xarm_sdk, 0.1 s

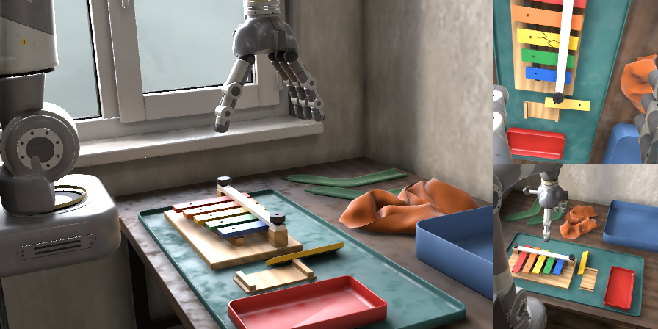R 456 -22 995, 0 0 -100, 99 11 0, 152, tips 0 -92 176, 30 90 178, 0 90 178, -30 90 178. Camera 22 -1067 1197, 34 91 -25, 93 -36 -5
arm.set_servo_cartesian([456.1, -22.5, 995.3, 180.0, 0.0, 96.0])
arm.set_gripper_position(850)
arm.move_thumb(0.0, -92.3, 176.0)
arm.move_index(30.3, 90.1, 178.2)
arm.move_middle(0.0, 90.1, 178.2)
arm.move_ring(-30.3, 90.2, 178.2)

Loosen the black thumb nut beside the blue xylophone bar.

arm.set_servo_cartesian([451.5, -27.3, 994.2, 180.0, 0.0, 92.0])
